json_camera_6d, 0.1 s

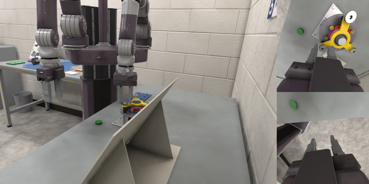R -336 18 744, -4 95 31, -30 28 -91, 50. L -58 37 813, -4 95 32, 100 3 6, 34. Base. Camera 409, 4 -95 -31
{"right": {"position": [-0.336, 0.018, 0.744], "rotation": [0.953, 0.130, -0.274, -0.300, 0.280, -0.912], "gripper": 0.050}, "left": {"position": [-0.058, 0.037, 0.813], "rotation": [-0.050, -0.319, 0.946, 0.998, 0.025, 0.062], "gripper": 0.034}, "base": [0.000, 0.000, 0.000]}

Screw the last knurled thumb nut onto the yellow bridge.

{"right": {"position": [-0.335, 0.018, 0.745], "rotation": [0.953, 0.130, -0.273, -0.300, 0.280, -0.912], "gripper": 0.050}, "left": {"position": [-0.058, 0.037, 0.814], "rotation": [-0.176, -0.317, 0.932, 0.984, -0.016, 0.180], "gripper": 0.039}, "base": [0.000, 0.000, 0.000]}
